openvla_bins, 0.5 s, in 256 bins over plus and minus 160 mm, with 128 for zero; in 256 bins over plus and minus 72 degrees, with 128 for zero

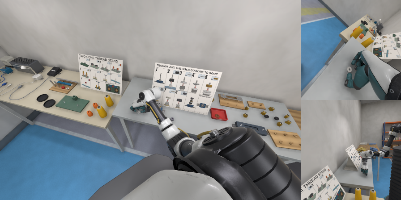R -84 87 822, 0 64 77, -98 -13 11, 18, tips 17 24 106, 17 70 108, 6 44 74, -10 40 66, -21 39 60. Base. Head -32 50. Camera 688, 0 -64 -77

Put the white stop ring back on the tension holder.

128 130 131 128 128 128 30 128 132 128 128 124 128 128 128 128 128 128 128 128 128 128 128 128 128 128 128
